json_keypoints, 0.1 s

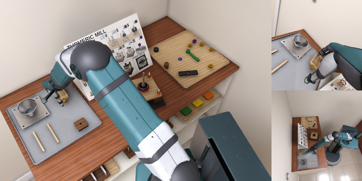R 375 -558 148, 0 0 -100, 47 -88 0, 59, tips 14 -3 125, 15 97 126, 6 44 74. Base. Camera 205 178 1029, -16 -60 -78, -96 28 -1
{"arm": {"points": [375.1, -558.5, 267.9, 356.4, -523.4, 148.1, 393.4, -592.8, 147.8], "thumb": [14.5, -3.1, 124.7], "index": [14.8, 97.3, 125.8], "middle": [6.3, 43.8, 74.3]}, "base": [0.0, 0.0, 0.000]}

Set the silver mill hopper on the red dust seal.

{"arm": {"points": [424.5, -573.2, 261.8, 403.1, -537.2, 141.6, 447.0, -609.9, 142.0], "thumb": [14.5, -9.1, 123.8], "index": [14.8, 102.3, 124.8], "middle": [6.3, 43.7, 74.4]}}
